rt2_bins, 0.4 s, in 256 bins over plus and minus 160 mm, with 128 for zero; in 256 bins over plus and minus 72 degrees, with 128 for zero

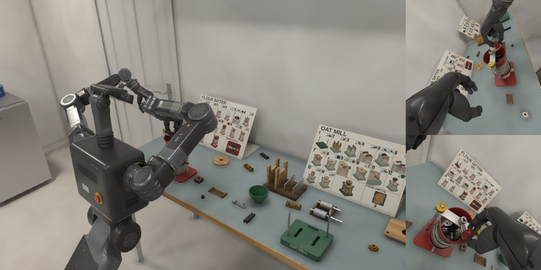R 424 94 257, 5 -4 -100, 100 0 5, 14, tips 14 30 124, 24 60 126, 6 57 124, -10 43 56, -22 42 51. L 456 345 306, 0 0 -100, -56 83 0, 36, tips 15 -21 125, 24 -72 126, 6 -72 125, -10 -40 66, -21 -39 60. Base. Camera -492 -1056 991, 62 64 -46, 70 -71 -6

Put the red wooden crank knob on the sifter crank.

0 137 124 128 128 128 128 255 129 128 128 128 128 128 128 128 128 128 128 128 128 128 128 128 128 128 128 128 128 158 128 128 128 128 128 128 128 128 128 128 128 128 128 128 128 128 128 128
